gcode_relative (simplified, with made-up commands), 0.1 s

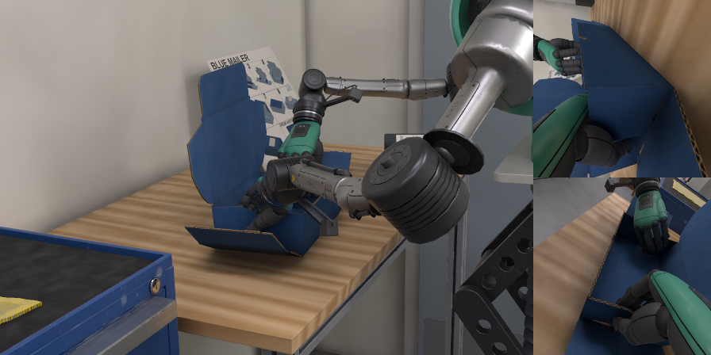R 457 -94 46, -16 -1 -99, 0 100 -1, 0, tips 14 41 124, 21 53 125, 4 57 126, -12 56 120, -28 51 110. L 481 136 28, 71 4 -70, -6 100 -1, 0, tips 14 -41 124, 21 -55 126, 4 -52 125, -13 -51 120, -27 -57 109. Base. Camera -150 1273 484, 45 -86 -26, -89 -45 -3

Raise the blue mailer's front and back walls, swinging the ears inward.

T1 G91 G1 X0.3 Y0.2 Z-0.6 A0.0 B0.9 C0.1 S0.0
T2 G91 G1 X0.1 Y0.2 Z-0.4
